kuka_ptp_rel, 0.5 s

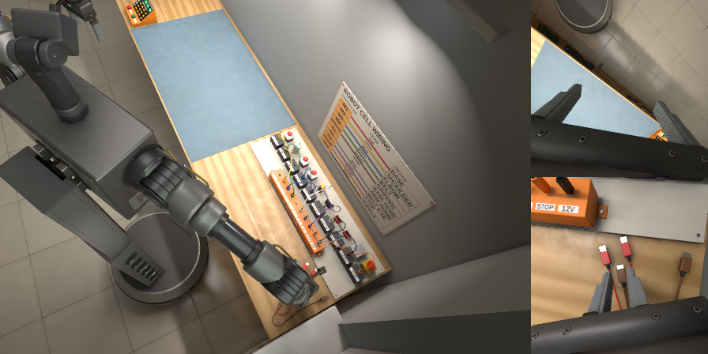R joints 4 80 -82 71 14 6 -83, 247 -718 59, 43 -5 -90, -12 -99 0, 22. L joints -15 128 20 129 -67 29 146, 368 436 512, 0 0 -100, 0 100 0, 110. Torso joints 924. Base. Camera -103 -585 1360, 42 18 -89, 59 -80 11

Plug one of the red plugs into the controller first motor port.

R: PTP_REL {A1 -0.04, A2 0.80, A3 0.05, A4 1.14, A5 -0.04, A6 -0.54, A7 -0.02}
L: PTP_REL {A1 0.09, A2 -0.11, A3 -0.09, A4 0.01, A5 -0.06, A6 -0.03, A7 -0.10}
